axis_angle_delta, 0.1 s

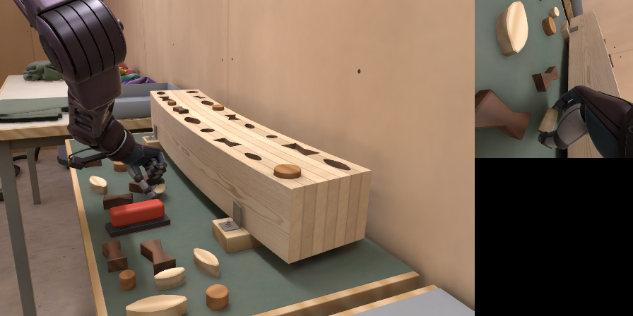R 326 -233 785, 27 -46 -85, 86 51 0, 26, tips 13 13 105, 13 66 105, 5 38 53, -8 36 47, -18 35 43. Base. Camera -178 -921 1126, 70 64 -31, 68 -73 1

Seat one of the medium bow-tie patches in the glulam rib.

position: -0.2 -0.5 -0.3; rotation: -0.86 -0.50 0.11 9.2; gripper: 1.1; thumb: 0.0 0.8 -0.1; index: 0.0 -1.0 -0.1; middle: 0.0 0.0 0.0; ring: 0.0 -0.1 0.0; little: 0.0 0.0 0.0
base: 0.0 0.0 0.0
